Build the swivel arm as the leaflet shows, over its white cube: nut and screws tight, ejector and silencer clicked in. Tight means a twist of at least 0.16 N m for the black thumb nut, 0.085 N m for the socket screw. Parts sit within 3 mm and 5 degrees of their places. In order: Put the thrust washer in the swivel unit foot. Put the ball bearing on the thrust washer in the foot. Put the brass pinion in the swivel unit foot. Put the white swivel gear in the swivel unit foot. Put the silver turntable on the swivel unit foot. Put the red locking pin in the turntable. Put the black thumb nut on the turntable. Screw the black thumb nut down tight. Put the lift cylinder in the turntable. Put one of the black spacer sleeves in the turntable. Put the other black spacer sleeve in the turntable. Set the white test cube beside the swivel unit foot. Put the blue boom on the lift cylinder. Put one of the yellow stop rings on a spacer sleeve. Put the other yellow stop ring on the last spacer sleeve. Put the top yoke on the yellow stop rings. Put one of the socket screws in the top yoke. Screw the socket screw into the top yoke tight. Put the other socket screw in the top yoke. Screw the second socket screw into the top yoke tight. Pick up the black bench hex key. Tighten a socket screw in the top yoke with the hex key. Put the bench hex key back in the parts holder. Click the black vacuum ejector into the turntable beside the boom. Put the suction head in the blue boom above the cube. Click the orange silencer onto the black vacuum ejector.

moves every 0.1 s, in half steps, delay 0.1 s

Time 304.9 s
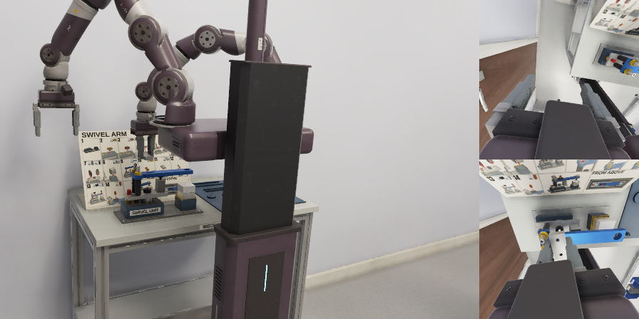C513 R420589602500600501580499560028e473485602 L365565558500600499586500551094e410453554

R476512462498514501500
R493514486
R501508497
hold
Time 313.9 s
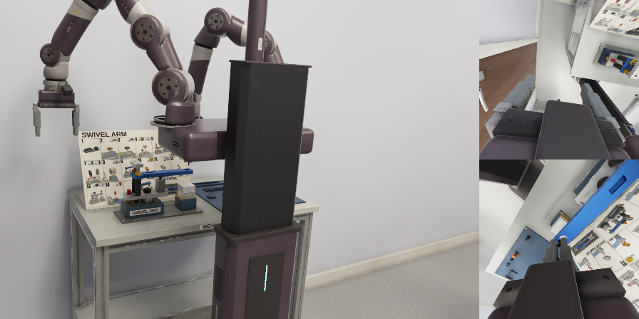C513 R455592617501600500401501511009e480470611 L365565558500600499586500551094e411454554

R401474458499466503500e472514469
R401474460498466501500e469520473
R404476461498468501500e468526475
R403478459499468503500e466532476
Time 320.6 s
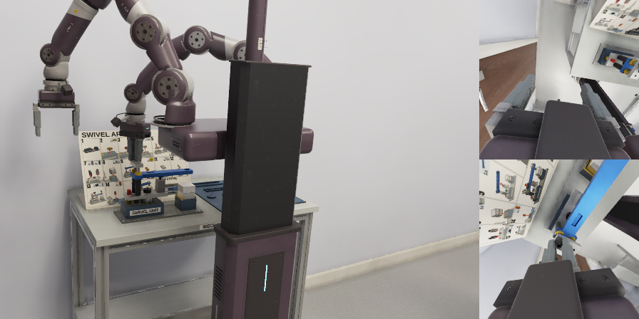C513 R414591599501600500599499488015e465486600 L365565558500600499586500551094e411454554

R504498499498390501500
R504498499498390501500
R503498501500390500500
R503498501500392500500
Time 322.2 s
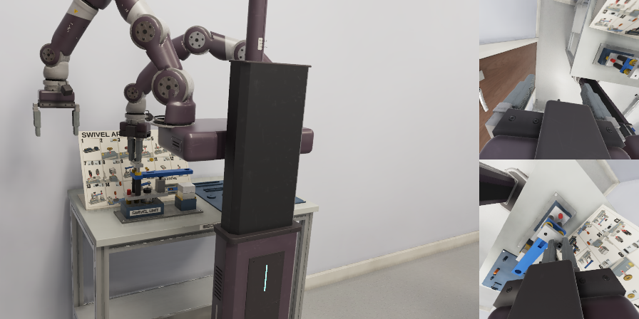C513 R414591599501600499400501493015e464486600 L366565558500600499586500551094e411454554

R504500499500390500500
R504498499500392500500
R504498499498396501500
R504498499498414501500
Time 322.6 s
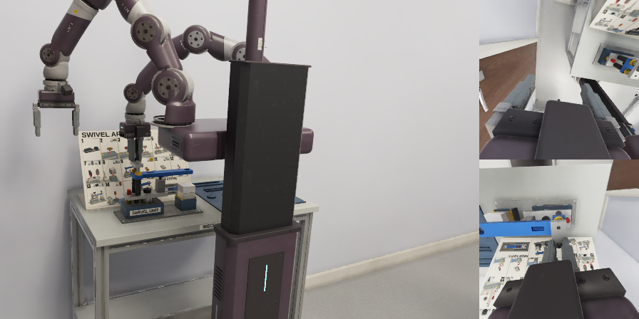C513 R414591599501600500431501428015e464486600 L365565558500600499586500551094e411454554

R503498501500438500485
R502498499501488502500
R502498499501536502500
R502498499500578500500
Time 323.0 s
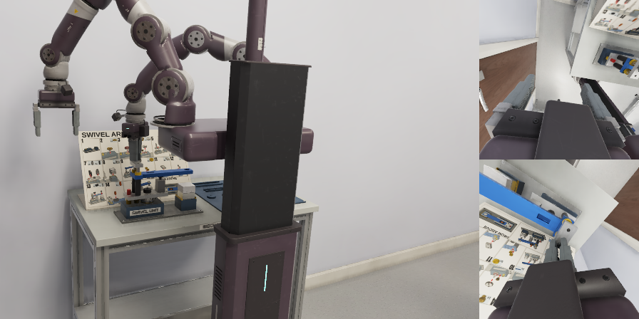C513 R414591599501600500462500407009e464485600 L365565558500600499586500551094e411454554

R502498499500606500500
R502498499500618500500
R502498499500618500500
R502498499502616499500
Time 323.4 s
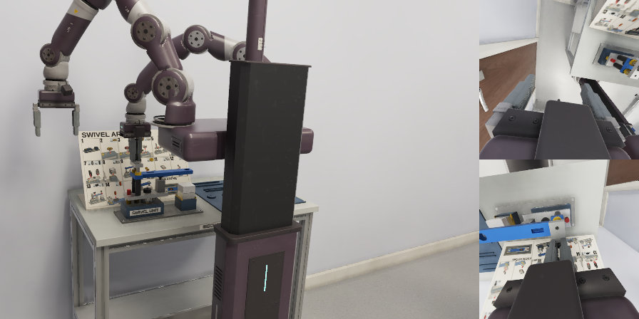C513 R414591599501600499412500452009e464486600 L365565558500600499586500551094e411454554

R502498499502618499500
R504498499502618499500
R504498501500618500500
R504498501500618500500
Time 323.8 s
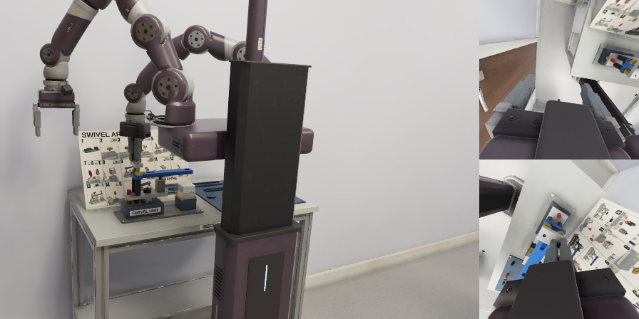C513 R414591599500600500412501548009e464486600 L365565558500600499586500551094e411454554

R504500499500618500500
R504500499502616499500
R504500499502618499500
R504500499500618500500
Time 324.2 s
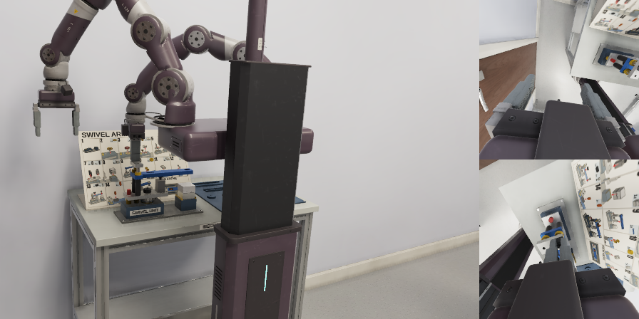C513 R414591599500600500483500598009e464486600 L365565558500600499586500551094e411454554

R504500501500618500500
R504500501500618500500
R504500499500618500500
R504500499500618500500
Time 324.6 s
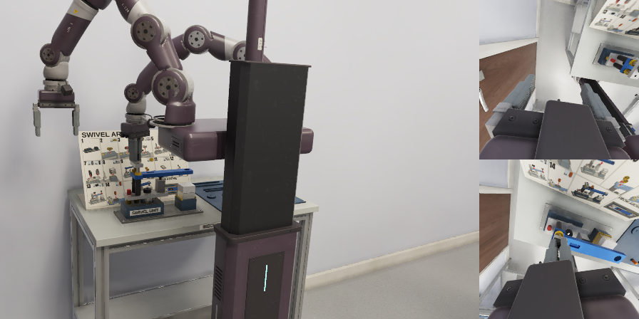C513 R414591599500600500566500575009e465486600 L365565558500600499586500551094e411454554

R504500499500618500500
R504500499500618500500
R504500499502618499500
R504500499502618499500
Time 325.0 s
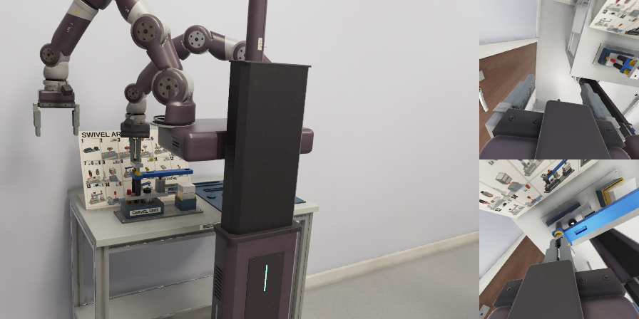C513 R414591599500600500600500507009e465486600 L365565558500600499586500551094e411454554

R504500499500618500500
R502500499500616500500
R502500499500614500500
R504500499500592500500
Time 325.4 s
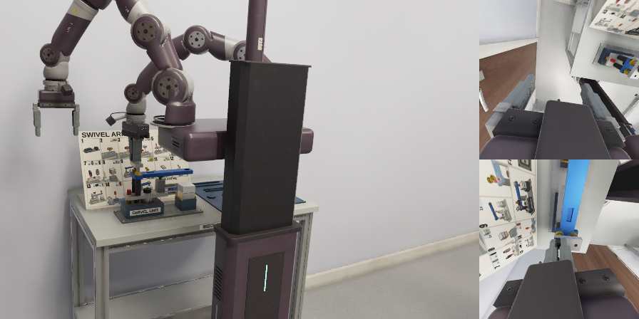C513 R414591599501600500559499419009e464486600 L366565558500600499586500551094e411454554

R504498499500566500500
R502498499500536500500
R502500499500512500500
hold
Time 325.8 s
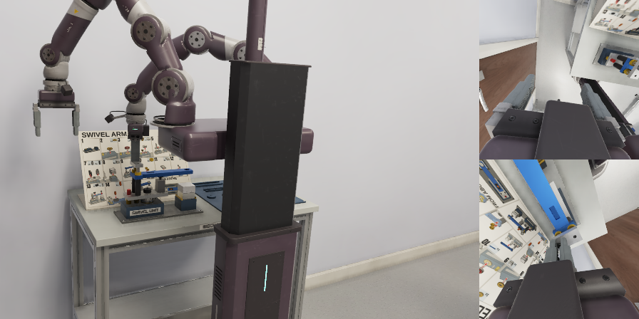C513 R414591599501600500521499402009e465486600 L365565558500600499586500551094e411454554

hold
R502498499500476500514
R502498499500448500506
R502498499500418500500
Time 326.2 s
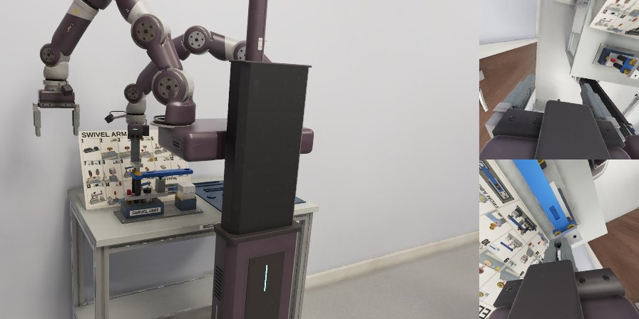C513 R414591599501600500533499405020e464486600 L366565558500600499586500551094e411454554

R504498499500396500500
R504498501498386501500
R504496501498382501500
R502496499500382500500
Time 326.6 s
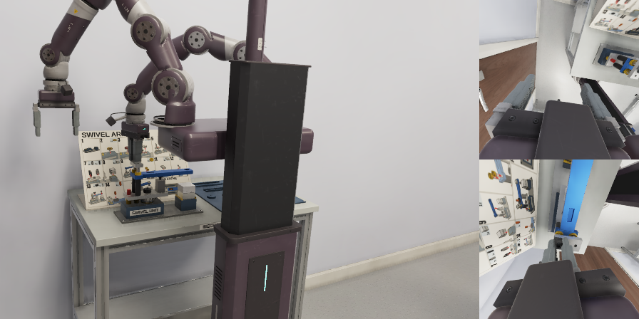C513 R414591599501600500585499447015e465486600 L365565558500600499586500551094e411454554

R502498499500382500500
R502498499498382501500
R504498499498382501500
R504498499500382500500
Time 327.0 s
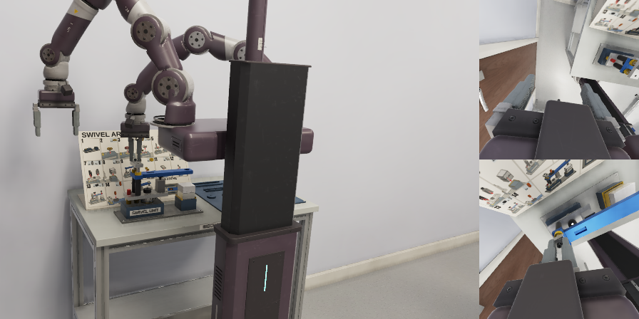C513 R414591599501600499590500543015e465486600 L365565558500600499586500551094e411454554

R502498499500382500500
R502498499500382500500
R504498501500382500500
R504498501500382500500
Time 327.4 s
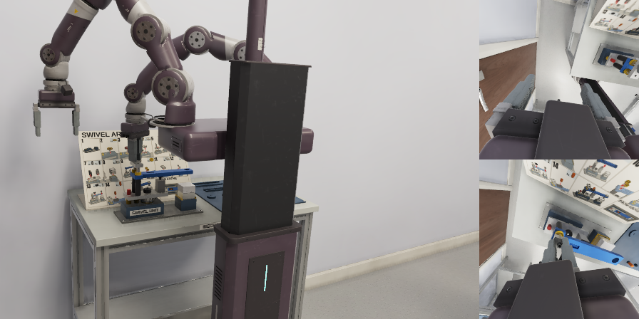C513 R414591599501600500522500597015e465486600 L365565558500600499586500551094e411454554

R502498499498384501500
R502498499498384501500
R504500499500382500500
R504498499500382500500
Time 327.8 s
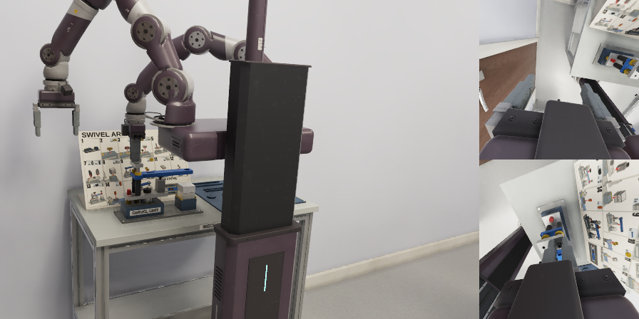C513 R414591599501600499438501579015e465486600 L365565558500600499586500551094e411454554

R502498499500382500500
R503498501501382502500e494496500 Le499502498
R502498499501382502500
R504498499500382500500
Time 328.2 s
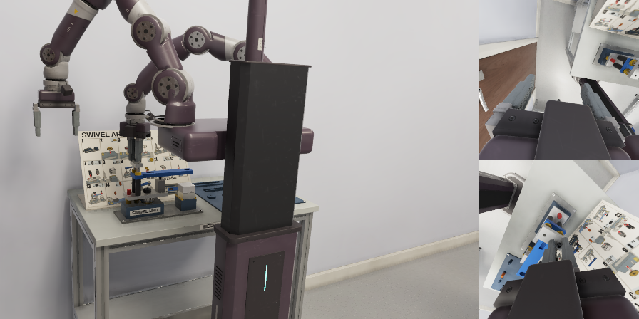C513 R414591599501600500400501501015e464485600 L366565558500600499586500551094e411454554

R504498499498382501500
R502500499498382501500
R503498501500388500500
R503498501500406500500
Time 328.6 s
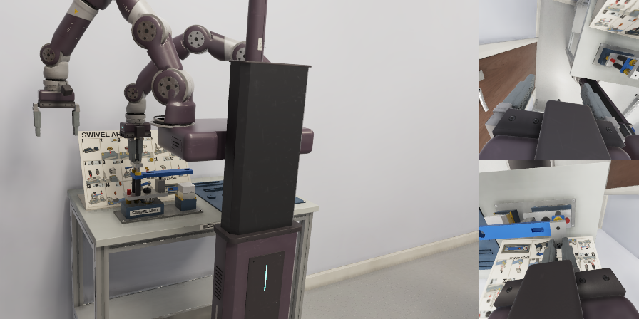C513 R414591599501600499429500430015e464486600 L366565558500600499586500551094e411454554

R502498499500436500486
R504498499500488500500
R504498499501538502500
R504498499501578502500
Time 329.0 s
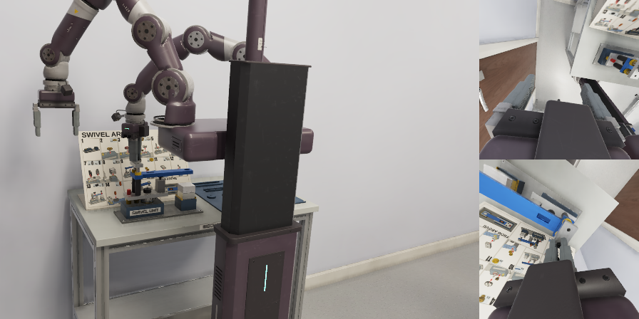C513 R414591599501600500462500407009e464486600 L365565558500600499586500551094e411454554

R504498499500606500500
R502498499500616500500
R502498499500616500500
R504498499500618500500
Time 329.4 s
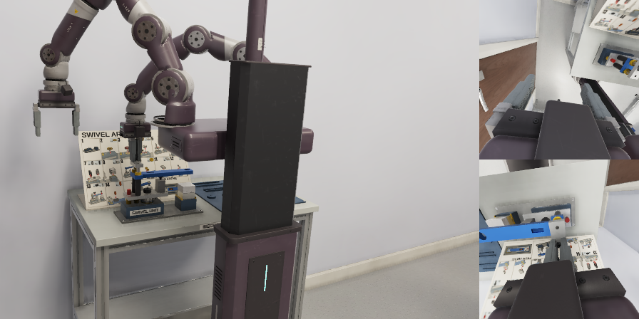C513 R414591599501600500413500451009e464486600 L365565558500600499586500551094e411454554

R504498499502618499500
R502498499502618499500
R502498499500618500500
R504498499500618500500
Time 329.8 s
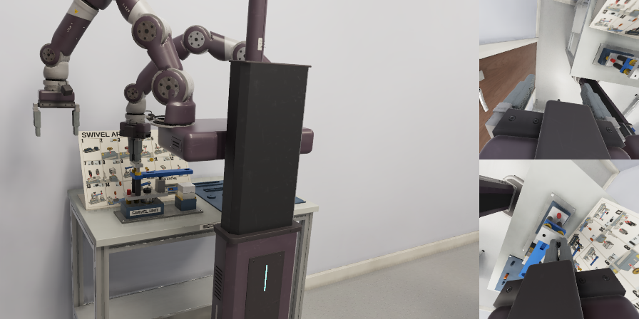C513 R414591599501600500412501547009e464486600 L365565558500600499586500551094e411454554

R504498499502618499500
R502498499502618499500
R502498499500620500500
R502498499500618500500
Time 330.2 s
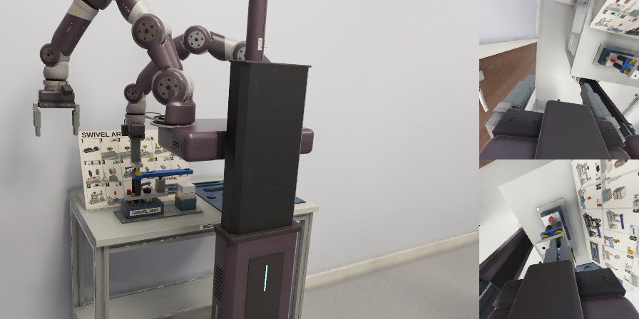C513 R414591599501600500483500599009e464486600 L365565558500600499586500551094e411454554

R502498499500616500500
R502498499503616501500
R502498499502618499500
R502498499500616500500
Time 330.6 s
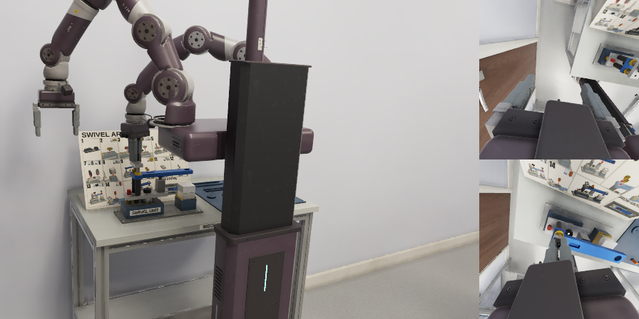C513 R414591599501600500566500575009e464486600 L366565558500600499586500551094e411454554

R504498501500618500500
R504498501502618499500
R504498499502618499500
R504498499502618499500
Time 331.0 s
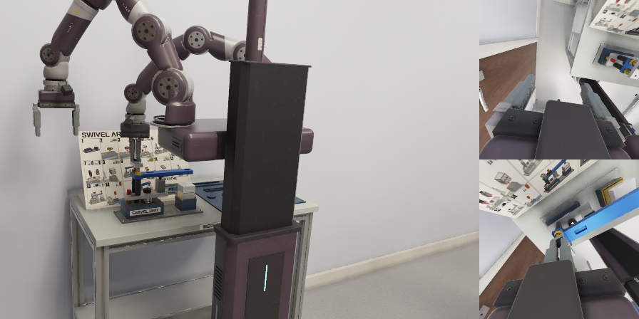C513 R414591599501600499600499495009e464486600 L365565558500600499586500551094e411454554

R504498499500618500500
R504498499500618500500
R504498499502612499500
R504498499502592499500
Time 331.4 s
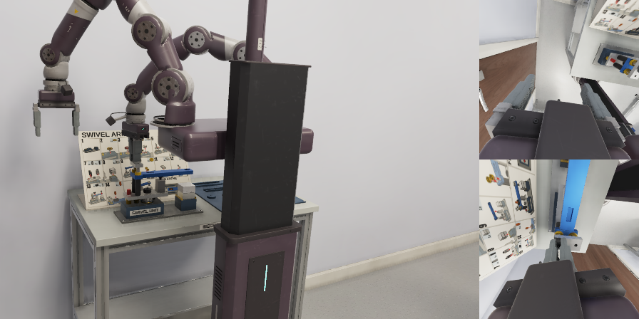C513 R414591599501600499559499419009e465486600 L365565558500600499586500551094e411454554

R504498499502566499500
R504498499500538500500
hold
hold
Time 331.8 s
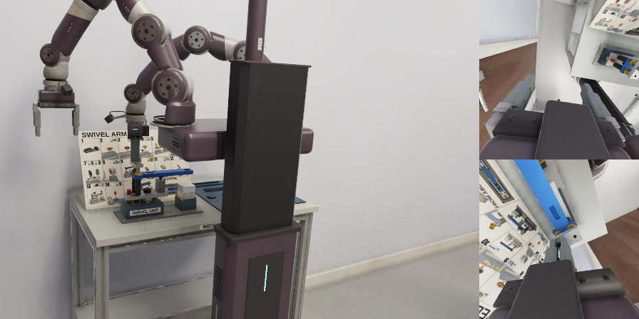C513 R414591599501600499521499402009e465486600 L365565558500600499586500551094e411454554

R502498499500476500514
R502498499500448500506
R504498501500420500500
R504498501500394500500
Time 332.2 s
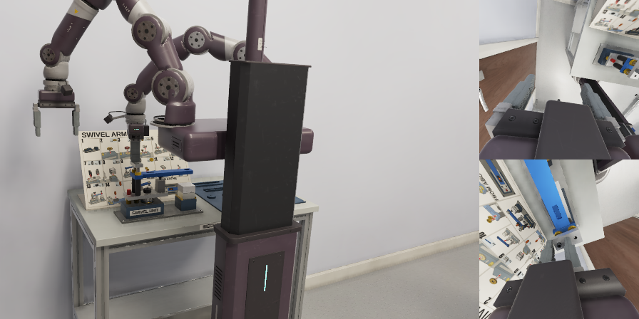C513 R414591599501600500546499411015e465486600 L365565558500600499586500551094e411454554

R502498499498384501500
R502498499498384501500
R504498499498382501500
R504498499500382500500
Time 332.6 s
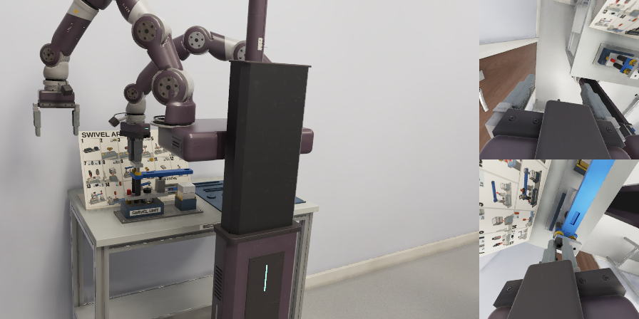C513 R414591599501600500594499467015e465486600 L365565558500600499586500551094e411454554

R502498499500382500500
R502498499498382501500
R503498501498382501500
R504498501500380500500
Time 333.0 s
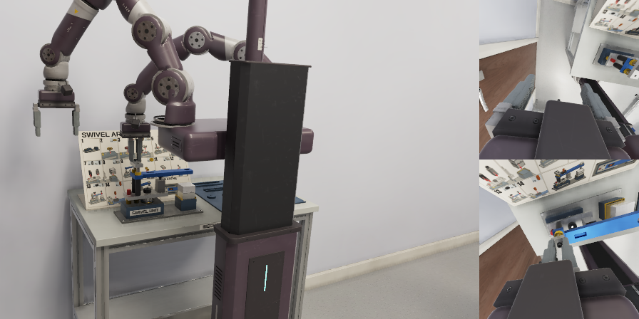C513 R414591599501600499578500562015e465486600 L365565558500600499586500551094e411454554

R504498499500384500500
R504498499500384500500
R502498499500382500500
R502498499498382501500
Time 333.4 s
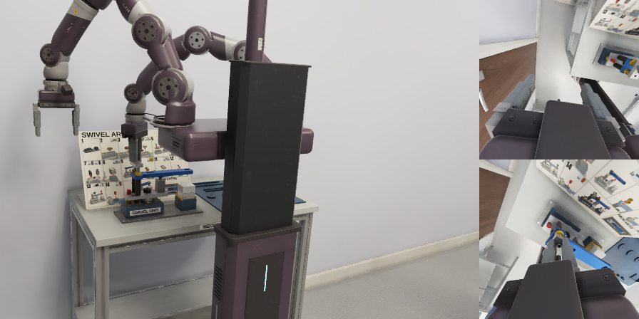C513 R414591599501600500512500599015e465486600 L365565558500600499586500551094e411454554

R502498499498384501500
R503498501500382500500
R504498501500382500500
R504498499500382500500
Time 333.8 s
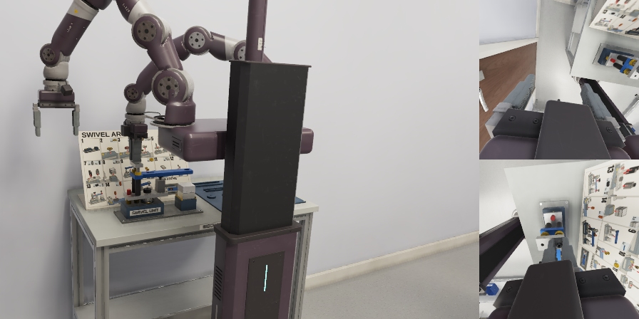C513 R414591599501600499430501571015e465486600 L365565558500600499586500551094e411454554

R502498499499380503500
R502498499499382503500
R502498499500382500500
R502498499500382500500
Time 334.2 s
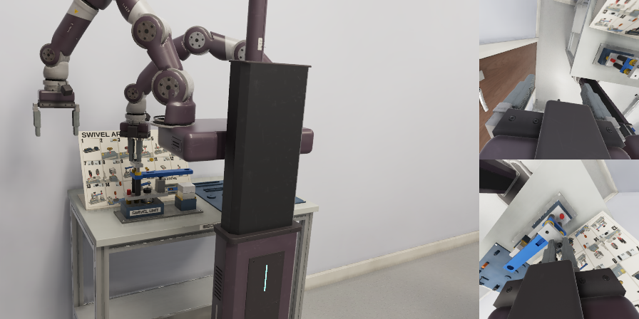C513 R414591599501600499401500489015e465486600 L365565558500600499586500551094e411454554

R502498499498382501500
R504498499499386503500
R504498499501406502500
R504498499500438500485
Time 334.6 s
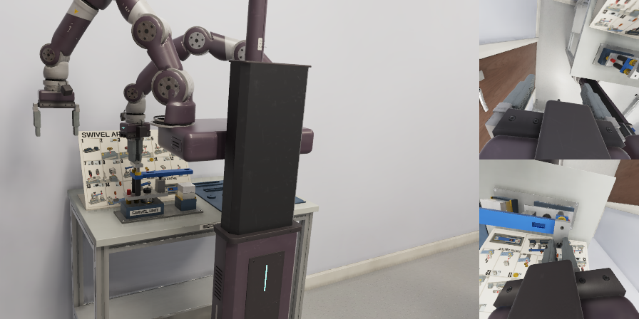C513 R414591599501600499446500416015e465486600 L365565558500600499586500551094e411454554

R503498501500488500500
R503498501500536500500
R502498499500578500500
R502498499500606500500
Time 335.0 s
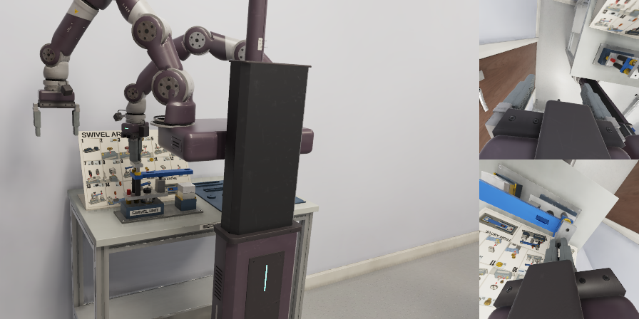C513 R414591599501600500457500410009e465486600 L366565558500600499586500551094e411454554

R504498499502618499500
R504498499502618499500
R504498499502618499500
R504498501502618499500
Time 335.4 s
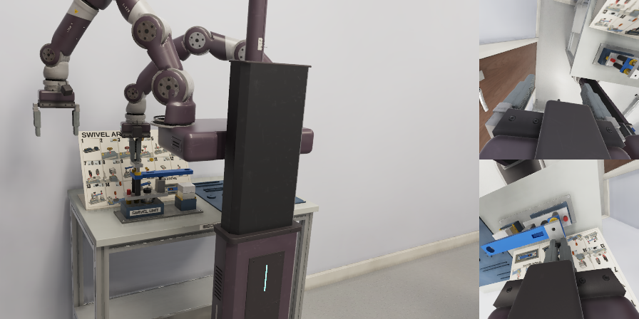C513 R414591599500600500404500471009e465486600 L365565558500600499586500551094e411454554

R504498501500618500500
R504498499500618500500
R504498499500616500500
R504498499499616498500
